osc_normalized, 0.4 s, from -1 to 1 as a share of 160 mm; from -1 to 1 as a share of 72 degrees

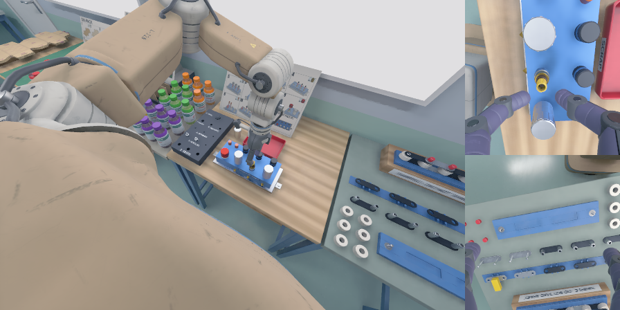R 452 -433 275, 0 0 -100, 0 100 0, 126, tips 0 -74 146, 0 74 147. L 357 222 93, 0 0 -100, 97 23 0, 26, tips 0 22 146, 0 -21 146. Base. Head 44 55. Camera 69 49 579, 41 40 -82, 70 -72 0

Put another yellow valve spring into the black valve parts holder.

[0.000, 0.000, 0.000, 0.000, 0.000, 0.000, -1.00, 0.000, 0.000, 0.000, 0.000, 0.000, 0.000, -0.006, -0.003, -0.144, 0.000, 0.000, 0.000, 0.59, 0.000, 0.000, 0.000, 0.000, 0.000, 0.000, 0.000, 0.000, 0.000, 0.000, 0.000]
